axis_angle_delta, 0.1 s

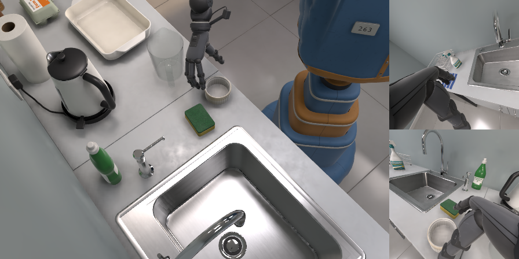R 188 -478 965, 25 43 -87, 86 -50 -1, 96, tips 17 -13 122, 29 106 123, 6 107 125, -18 107 121. L 431 -22 1259, 0 0 -100, -100 0 0, 96, tips 17 13 122, 29 -106 123, 6 -107 125, -18 -107 121. Camera 872 -413 1910, -45 -9 -89, -11 99 -4

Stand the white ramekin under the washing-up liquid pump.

right position: 0.0 0.1 0.0; thumb: 0.0 0.0 0.0; index: 0.0 0.0 0.0; middle: 0.0 0.0 0.0; ring: 0.0 0.0 0.0
left position: 0.0 0.0 0.0; rotation: -0.74 -0.67 0.06 0.1
